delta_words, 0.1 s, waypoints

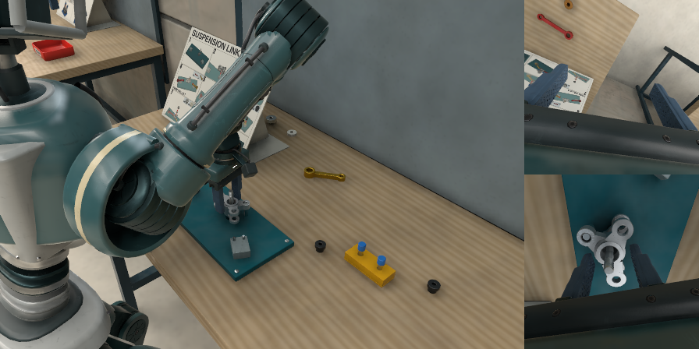R -81 632 769, 0 100 0, -60 0 -80, 48. L -496 300 1140, 0 100 0, -80 0 60, 110. Base. Camera 687, 0 59 81, 100 1 0

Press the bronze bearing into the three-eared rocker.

R up 23 tipaway 0 L down 1 near 1 B500501500
